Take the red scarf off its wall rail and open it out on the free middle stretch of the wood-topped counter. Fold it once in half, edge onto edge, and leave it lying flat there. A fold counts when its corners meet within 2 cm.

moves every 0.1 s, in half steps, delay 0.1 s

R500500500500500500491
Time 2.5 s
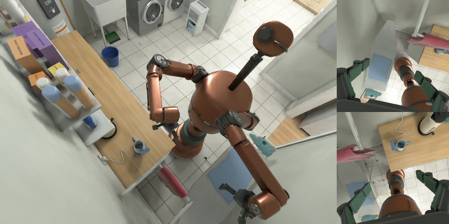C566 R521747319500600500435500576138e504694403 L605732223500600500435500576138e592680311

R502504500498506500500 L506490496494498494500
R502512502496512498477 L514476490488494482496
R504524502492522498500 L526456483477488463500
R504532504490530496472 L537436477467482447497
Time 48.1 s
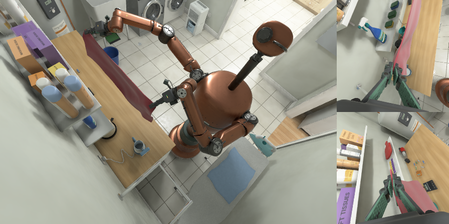C566 R379724491413546518549577542002e520715493 L499725351432573491560562551004e581718291

hold
hold
hold
hold
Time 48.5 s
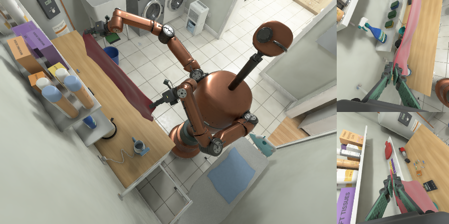C566 R379724491413546518549577542002e520715493 L499725351432573491560562551004e581718290

hold
hold
hold
hold
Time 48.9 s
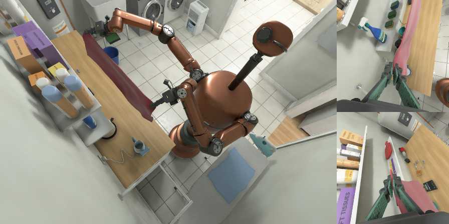C566 R379724491413546518549577542002e520715493 L499725351432573491560562551004e581718290

hold
hold
hold
hold
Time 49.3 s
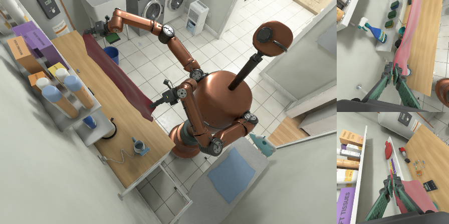C566 R379724491413546518549577542002e520715493 L499725351432573491560562551004e581718290

hold
hold
R504500500 L502502498
R504506500e502506502 L502506498e502504498
R502514500e502514500 L502514498e502510498
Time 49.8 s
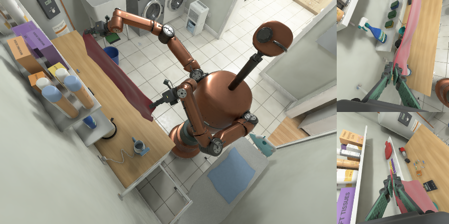C566 R379724491413546518549577542002e520715494 L499725351432573491560562551004e581718290

R502522498e500524500 L502522498e502518498
R500530498e500534500 L502530498e502526498
R502538500e500542500 L502538498e502534498
R502546500e500548500 L502546498e502542498
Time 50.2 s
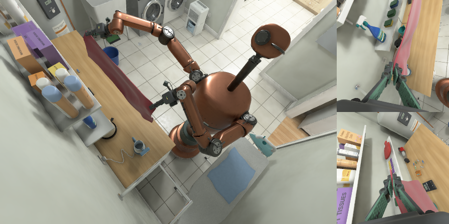C566 R379728491413546518549577542002e520718494 L499729351432573491560562551004e581721290

R502552500e502550500 L502552500e502548496
R502560500e502550500 L502560500e502552494
R502560500e502550500 L502560500e500552496
R502558500e502550500 L502558498e500552496
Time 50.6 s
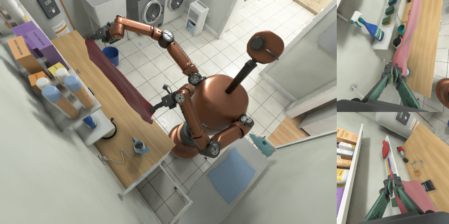C566 R379739491413546518549577542002e520728494 L499740351432573491560562551004e581731289

R502552498e500550500 L502554498e500550496
R502550498e500550498 L502552498e500548498
R500550498e500550498 L502550498e500548498
R500548500e500548498 L502548498e498548498
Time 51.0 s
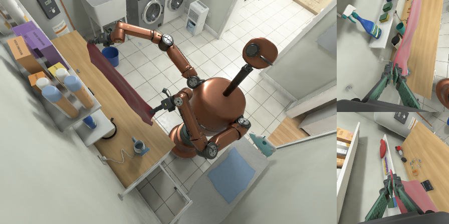C566 R379748491413546518549577542002e520737494 L499749351432573491560562551004e581739289

R500546500e500546498 L502546498e498546498
R502546500e500544498 L502546500e498544498
R502546498e500546498 L502548498e498544498
R502548498e500546498 L502548498e498546498
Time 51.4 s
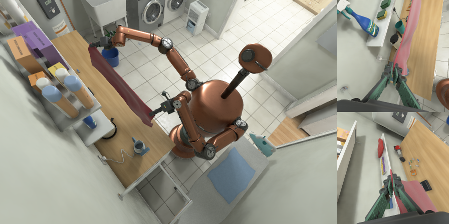C566 R379755491413546518549577542002e520742494 L499756351432573491560562551004e581745289

R502548498e500546498 L502548498e498548498
R502550500e500546498 L500548498e498548498
R502548500e500546498 L502550500e496548498
R502548500e500544496 L502550500e496548496
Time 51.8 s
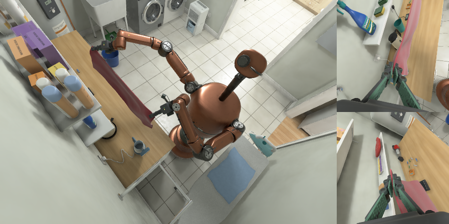C566 R379764491413546518549577542002e521750493 L499765351432573491560562551004e581753288

R500548500e500544496 L502550500e496548496
R500550500e500544496 L502550498e496548496
R500550498e500544496 L500550498e496548496
R502552498e502544496 L502552498e494550496
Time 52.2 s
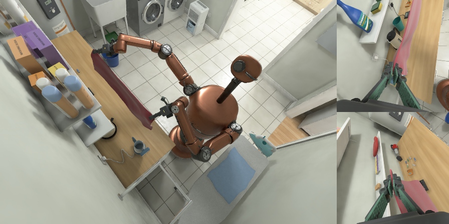C566 R379772491413546518549577542002e521757493 L499773351432573491560562551004e580761288

R502552500e502544496 L502552498e494550496
R502550500e502542494 L502550498e494550496
R500552498e502542494 L502552498e494552496
R500552498e502542494 L502552498e492552496
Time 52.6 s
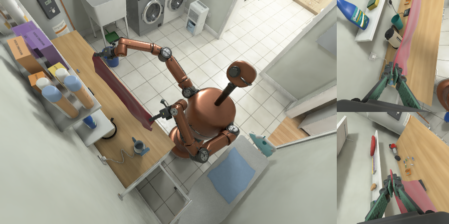C566 R379781491413546518549577542002e521764492 L499782351432573491560562551004e579770287

R502552498e502540494 L502552498e492550496
R502552500e502540494 L500554498e492550494
R502552500e502540492 L502552498e492550494
R500552500e502540492 L500554498e490552494
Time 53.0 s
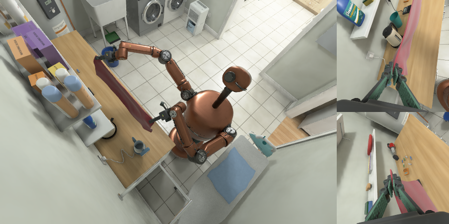C566 R379791491413546518549577542002e522773491 L499792351432573491560562551004e577781286

R500550500e502538490 L502550500e490550496
R500550498e502538490 L502550500e490550496
R502550500e502538490 L502550500e490550496
R502552500e502538490 L502554498e488552494
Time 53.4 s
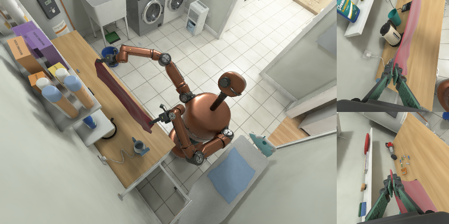C566 R378799491413546518549577542002e522777490 L499800351432573491560562551004e576787285

R502552498e502538490 L500554498e488552494
R502552500e502538488 L500552498e488550494
R502552500e502538488 L502552500e486552494
R502552500e502540488 L504552500e484554496
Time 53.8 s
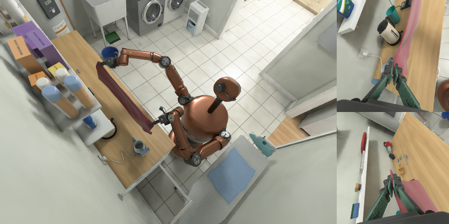C566 R379808491413546518549577542002e523783488 L498809351432573491560562551004e574796284

R502552500e502540488 L502554500e482560496
R502552500e502540488 L502554500e478566497
R502548500e502540488 L502550500e474568501
R502544502e502540488 L504544500e474566503
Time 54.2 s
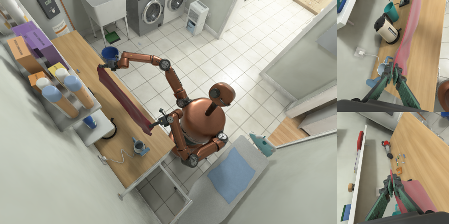C566 R379817491413546518549577542002e523790486 L499818351432573491560562551004e571806283

R502536500e502538488 L504536500e476560505
R502528502e502530490 L502528500e480546505
R504518500e502520494 L502518502e486532504
R504510502 L504510500e492516504
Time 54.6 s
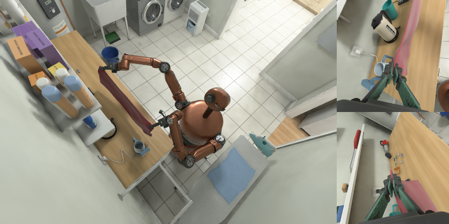C566 R379823491413546518549577542002e523796484 L499824351432573491560562551004e567816284

R504502502 L504504500e496508502
hold
hold
hold
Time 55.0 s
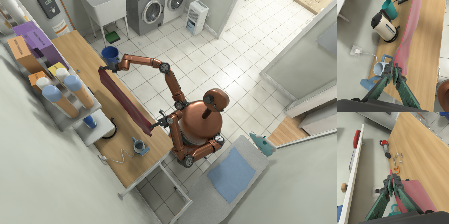C566 R379824491413546518549577542002e524798484 L499825351432573491560562551004e566818284

L502500500
hold
hold
hold
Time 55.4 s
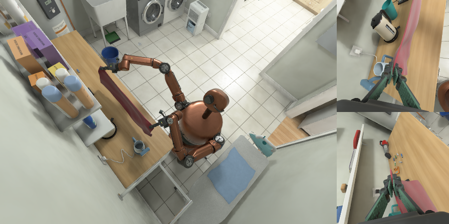C566 R379824491413546518549577542002e524798484 L499825351432573491560562551004e566818284

hold
hold
hold
hold
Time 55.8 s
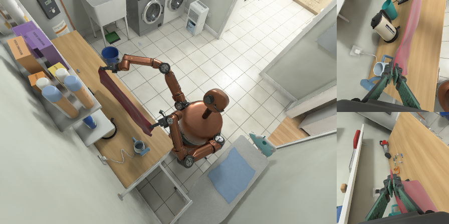C566 R379824491413546518549577542002e524798484 L499825351432573491560562551004e566818284

hold
R490498496502500498500 L492500496502502500500
R478498491504500496500 L480500491504502500500
R462500483508500492500 L462500485508504500500
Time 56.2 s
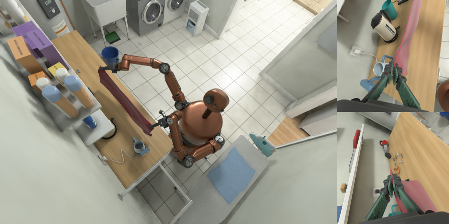C566 R378824491413546518549576542002e523798484 L498825351432573492560561551004e566818284

R451502479510502490500 L450502481510506500500
R451502479510502490500 L452502481510506500500
R456502483510500490500e430574484 L458500481508506500500
R464500487508500492500e428600490 L464498485508504500500
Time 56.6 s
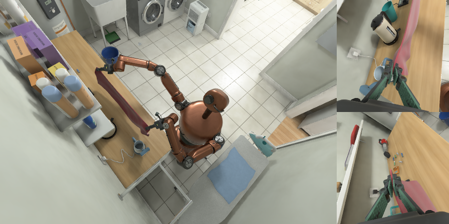C566 R370824487416550521553571546002e513805480 L491825348433574497562558553004e566821283

R470500501506502494500e426612486 L468498487508504500500
R468500499506504494500e427602468 L468502489508504500500
R468506495506504492500e431576452 L468502487508504500500
R466502487508504492500 L468500487506504500500
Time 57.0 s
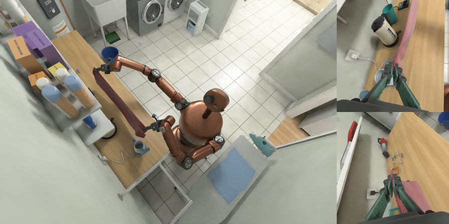C566 R365825487418553522556567549002e501821478 L485825346433574502563555554004e566824282

R464496483508502492500 L466500485508504500500
R458494481510502492500 L462500485508504500500
R454496481510502492500 L458502483510504498500
R456498481510502492500 L460500485510504500500
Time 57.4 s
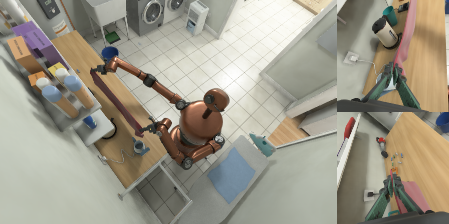C566 R357826484421557525560561551002e488825463 L477826344434575507565552555004e565826282

R468496483508502494500 L468500487508504500500
R482494488506500496500 L482498492
R494494494
hold
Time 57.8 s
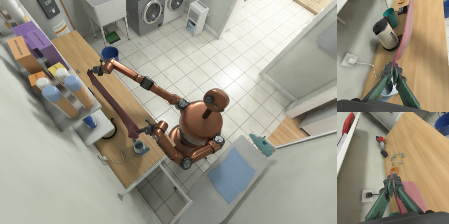C566 R353825482423558527562558553002e485817451 L473826342434574511566550556004e565827282

R500498500502500500500
hold
hold
L502498498
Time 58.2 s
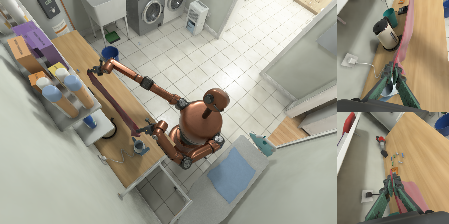C566 R353825482423558527562557553002e485817451 L473826342434574511566551556004e565827282

hold
hold
hold
hold
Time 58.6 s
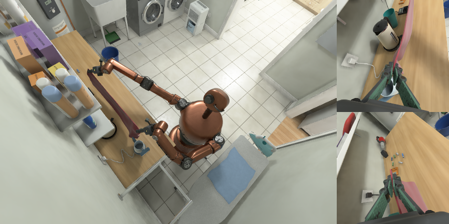C566 R353825482423558527562557553002e485817451 L473826342434574511566550556004e565827282

hold
hold
hold
hold
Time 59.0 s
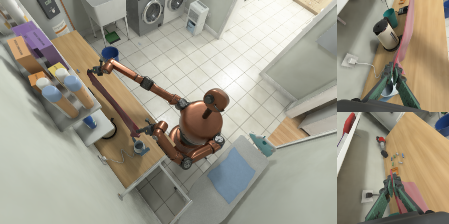C566 R353825482423558527562557553002e485817451 L473826342434574511566551556004e565827282

hold
hold
hold
hold
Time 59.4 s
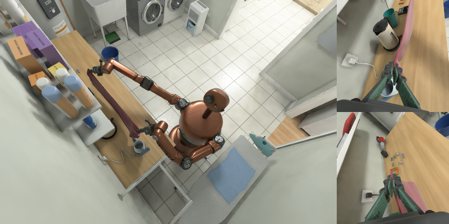C566 R353825482423558527562557553002e485817451 L473826342434574511566551556004e565827282

hold
hold
hold
hold
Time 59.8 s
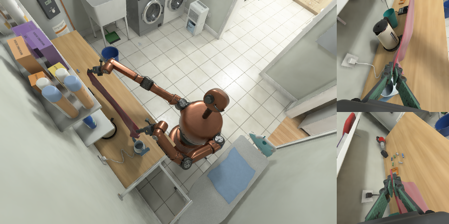C566 R353825482423558527562557553002e485817451 L473826342434574511566551556004e565827282

hold
hold
hold
hold
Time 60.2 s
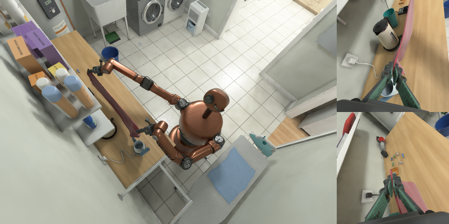C566 R353825482423558527562557553002e485817451 L473826342434574511566551556004e565827282

hold
hold
hold
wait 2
R508516506 L508514504
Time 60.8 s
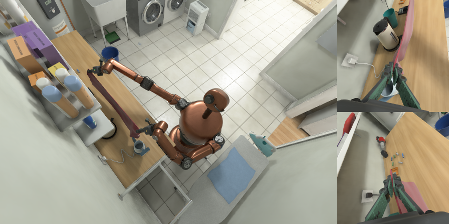C566 R353825482423558527562557553002e485817451 L473826342434574511566551556004e565827282

R514532510 L514532508
R523550521 L524550517502500498500
R531560525e536556591 L529558523
R539564529e553530597 L537560527
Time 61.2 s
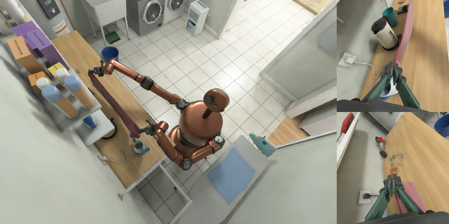C566 R354831484423557528562557553002e487827462 L475831344434574511566550556004e565832280

R551566537502498496500e567496598 L545564535502500496500
R559570544e578464592 L553564543504500496500
R565572552500498494500 L561566550
R569574554500498494500 L565568554504500496500e494552506
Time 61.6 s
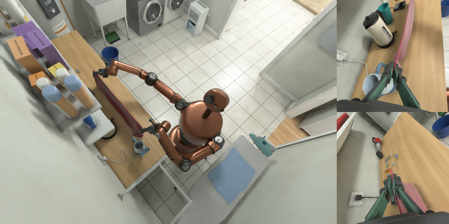C566 R361840490423556529562557554002e496826474 L481841349434574512566549557004e565837279

R569574554498498496500e579404532 L565570554e487574522
R569576554496498498500 L565570554500500498500e481604544
R569578558492500504500 L563570552498500502500e482624558
R566582562488500508500 L561572552494500506500e486626566
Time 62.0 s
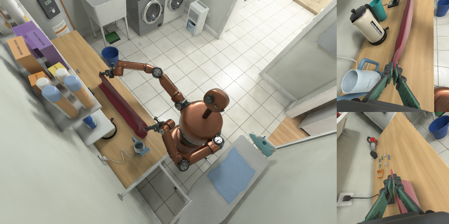C566 R371853497423557528562556555002e509811481 L492853358435575513566548557004e564849282

R564582562484502514500 L557574550492500510500e496618564
R561580556482502518500 L553574545490500512500e503602556
R547566543483502520500 L543562537490500512500e507578542
R535552531486500518500 L533548527490500510500e507556532
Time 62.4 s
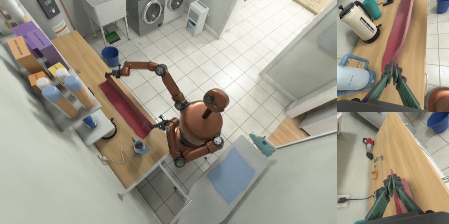C566 R382867507419554524558564551002e518804485 L501865366432572510564553555004e563870292

R525538523486500516500 L527538521492500508500e507542524
R522534519488500516500 L524536519492500508500e507538520
R520534517488500516500 L524536519492500508500e508536518
R518534514488500516500 L522536517492500510500e510534514
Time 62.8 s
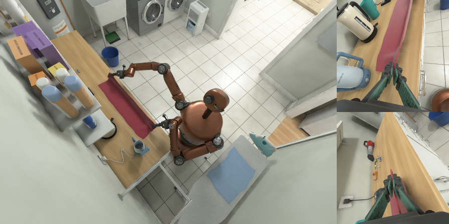C566 R387874512415548520551573545002e524809491 L506873371428569506561559552004e564879296

R518532512488500516500 L520534517492500510500e510532512
R518532510486500516500 L520534517492500510500e510530512
R518530510486500516500 L520534515490500510500e510530512
R516532510486500516500 L522536515490500512500e512530512
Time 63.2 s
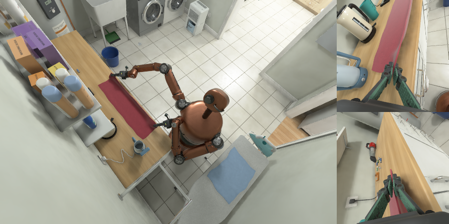C566 R390880515411541517545580539002e529818498 L509879374424565503558565550004e565884299

R516532510486500516500 L522538517490500512500e512530512
R514532508488498514500 L520532515490500512500e510526510
R510522502 L514522510e506516506
R504512498
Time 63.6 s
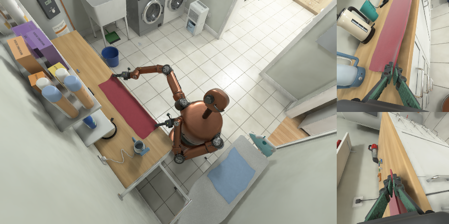C566 R392885517407535514537587533002e536834504 L513885376420560499553571546004e567889301

R502502496498500502500 L502502500
hold
hold
R500498500
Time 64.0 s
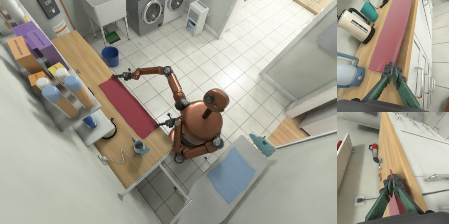C566 R393887517407533513536588532002e538839505 L513887377419559498552573545004e568890301

hold
hold
R500498500498500500515 L502500498500500500514
hold
hold
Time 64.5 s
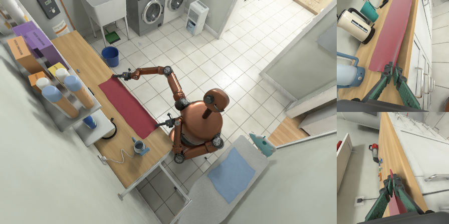C566 R393887517407533513536588531004e537839505 L513887377419559498552573545007e568890301

R502498498
hold
L500498500
hold
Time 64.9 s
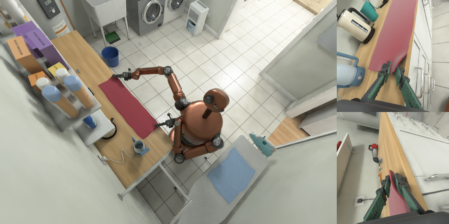C566 R393887517407533513536588531018e538840505 L513887377419559498552573545018e568890301

hold
hold
R500498500500500500482 L502500500500500500482
hold
hold
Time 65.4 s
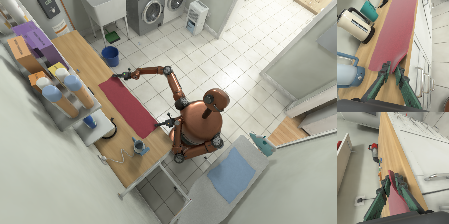C566 R393887517407533513536588531014e538840505 L513887377419559498552573545015e568890301

hold
hold
hold
hold
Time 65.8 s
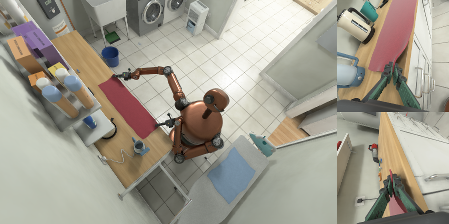C566 R392887517407533513536588531003e538840505 L513887377419559498552573545004e568890301

hold
R502498498
hold
hold
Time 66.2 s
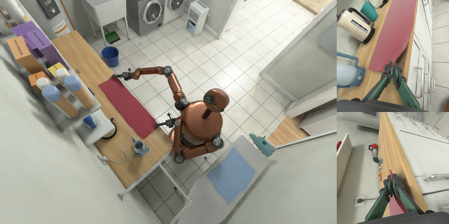C566 R393887517407533513536588531003e538840505 L513887377419559498552573545003e568890301

hold
R496488498506500496500 L496488494506500496500
R492480494512500490500 L490478488510500492500
R488476490514500484500 L486470484512500488500
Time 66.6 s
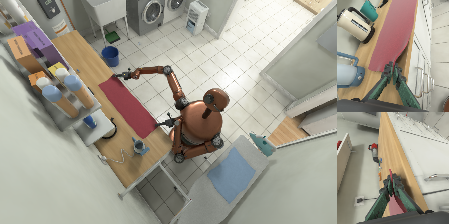C566 R392886517407534513537587532003e537838505 L513886376420560499553571546003e568890301

R488478488516500482500 L486470482512500486500
R488482490514500482500 L486472484510500486500
R488482490514500482500 L486472486510500488500
R486482490514500482500 L486472486510500488500
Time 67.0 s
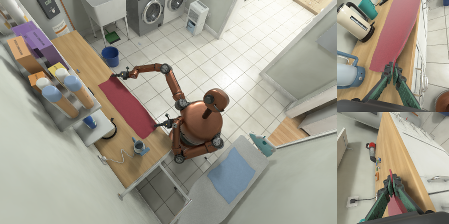C566 R390882515411541517545580539002e531822500 L510881374425566503558564550003e567890301

R486480488516500482500 L486474484512500486500
R486482488516500482500 L484474482512500486500e492480494
R488482488514502482500e465456457 L484474482510500486500e488470486
R486480486516502482500 L483472480510498484500e486462482
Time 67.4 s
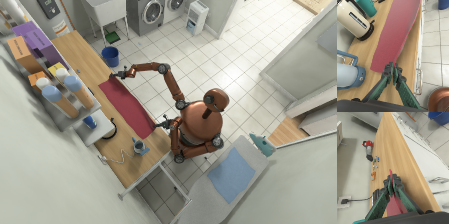C566 R388879513415548520552572546002e524812493 L508877371430571508563556554003e566888302

R478468483523502477500 L475466473515498478500e484454482
R469456475529502471500 L467460467519498472500e485442476
R459446467535504467500 L459458461523498469500e485444480
R453444461537506467500 L455462457523498467500e487442476
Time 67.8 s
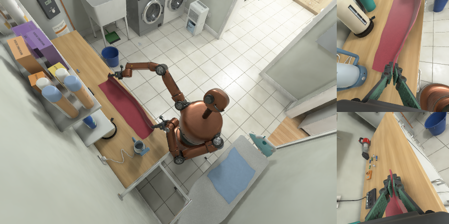C566 R384874509422557527561558554002e518807487 L503871367440579513569543559003e564880298

R447450459539506469500 L451472455523498467500e491446476
R443460454539506471500 L449482453521498467500
R439478452541506473500 L447494451519498468500
R437494450541506475500e394604421 L447502451519500470500e494464486
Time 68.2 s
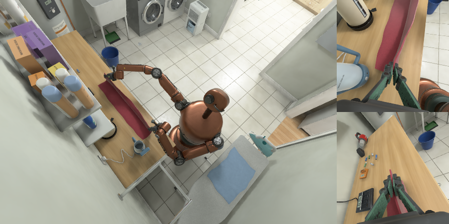C566 R375866502434563541571533563002e507816482 L495867359457587523574520564003e562871295

R443504452537506479500 L455506457517500474500e496462482
R455502455528504485500 L465506465513498480500e498468484
R473496469520502491500 L481502479
R488494484 L494500490
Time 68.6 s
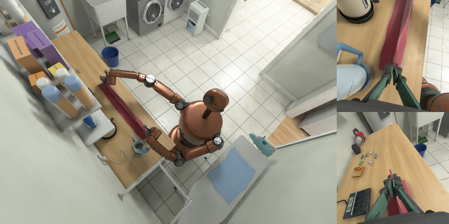C566 R366868495444562555575512565002e491831469 L487868353470590531576503565003e561865293

hold
L502500498500500500500
hold
R500496498
